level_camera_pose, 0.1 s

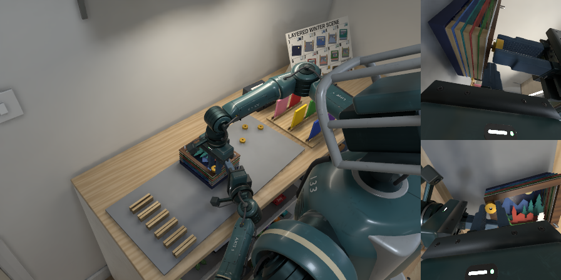R 38 792 700, 1 100 1, -68 0 73, 22. L 80 800 728, -28 5 96, -1 -100 5, 0. Base. Camera 1694, 2 69 72, 100 -3 0
R510698425501600501432500573022 L520700432472505596499400505000 B500500500

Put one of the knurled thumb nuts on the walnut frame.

R510698425501600501431500573018 L520702432472507596498400507001
